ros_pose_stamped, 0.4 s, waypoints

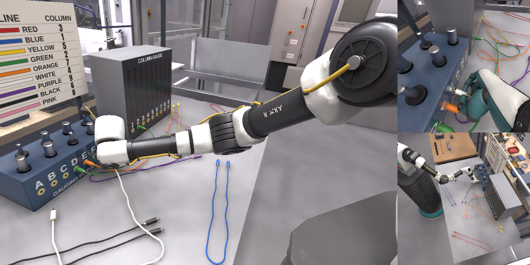R 373 -701 41, 53 -23 -82, -67 -70 -24, 1, tips 17 35 106, 19 57 108, 7 45 62, -10 43 56, -22 41 51. Base. Camera 330 -18 515, -36 -80 -48, -92 38 8
pose: {position: {x: 0.3728, y: -0.7007, z: 0.0413}, orientation: {x: -0.872, y: 0.385, z: -0.303, w: 0.004}}
gripper: {position: 0.0013}
thumb: {thumb_x: 0.0174, thumb_y: 0.0350, thumb_z: 0.1057}
index: {index_x: 0.0192, index_y: 0.0574, index_z: 0.1084}
middle: {middle_x: 0.0066, middle_y: 0.0452, middle_z: 0.0624}
ring: {ring_x: -0.0103, ring_y: 0.0431, ring_z: 0.0556}
little: {little_x: -0.0219, little_y: 0.0415, little_z: 0.0509}
base: {forward: 0.0000, left: 0.0000, turn_left: 0.000}

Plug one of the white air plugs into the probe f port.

pose: {position: {x: 0.3771, y: -0.7035, z: 0.0421}, orientation: {x: -0.872, y: 0.383, z: -0.303, w: 0.004}}
gripper: {position: 0.0000}
thumb: {thumb_x: 0.0199, thumb_y: 0.0533, thumb_z: 0.0948}
index: {index_x: 0.0219, index_y: 0.0389, index_z: 0.0950}
ring: {ring_x: -0.0106, ring_y: 0.0435, ring_z: 0.0554}
little: {little_x: -0.0213, little_y: 0.0408, little_z: 0.0517}
base: {forward: 0.0000, left: -0.0001, turn_left: 0.000}
